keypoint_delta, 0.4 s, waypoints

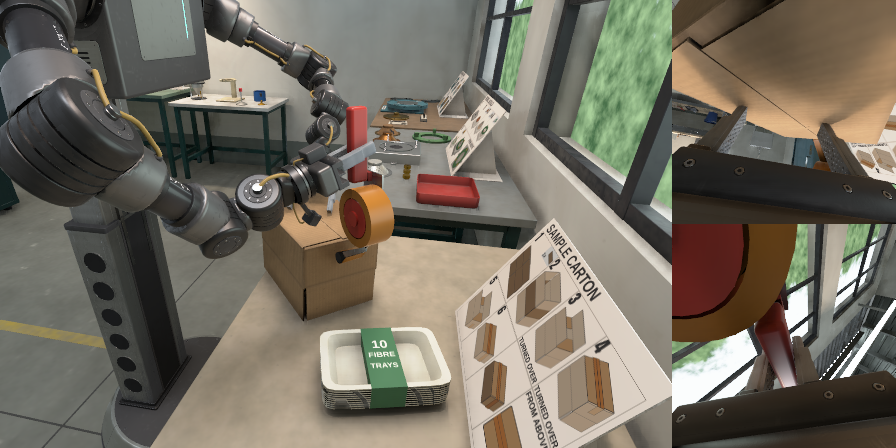R 52 185 671, 81 -31 50, -49 9 86, 22. L -57 381 853, -13 69 -71, 98 0 -18, 88. Base. Camera 589, 1 45 89, 100 -2 0

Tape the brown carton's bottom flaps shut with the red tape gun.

R504516505488503519510499482 L499510500502505505502506505 B500500500
